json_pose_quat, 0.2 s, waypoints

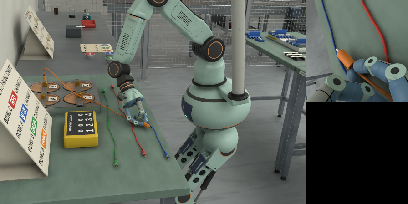R 329 249 14, -29 65 -70, 30 -64 -71, 14, tips 0 28 101, 8 -1 142, -8 -2 142. Base. Camera 641 1574 689, -24 -89 -39, -97 24 5
{"arm": {"position": [0.329, 0.249, 0.014], "rotation": [0.377, -0.901, -0.197, 0.079], "gripper": 0.014, "thumb": [0.000, 0.028, 0.101], "index": [0.008, -0.001, 0.142], "middle": [-0.008, -0.002, 0.142]}, "base": [0.000, 0.000, 0.000]}

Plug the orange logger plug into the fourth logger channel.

{"arm": {"position": [0.336, 0.237, 0.034], "gripper": 0.015, "index": [-0.008, -0.003, 0.133], "middle": [0.009, -0.002, 0.133]}}
